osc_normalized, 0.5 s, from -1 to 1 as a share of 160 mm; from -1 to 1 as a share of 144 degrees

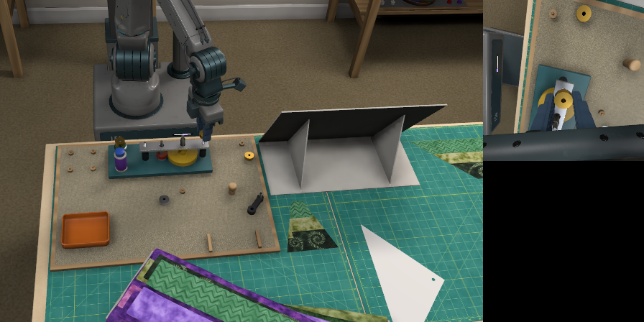R 373 164 116, 0 0 -100, 95 30 0, 25. Base. Camera 1443 -17 1223, -65 18 -74, 16 98 9

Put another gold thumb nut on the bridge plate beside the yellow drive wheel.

[0.000, -0.002, -0.023, 0.000, 0.000, 0.001, 0.72, 0.000, 0.000, 0.000]
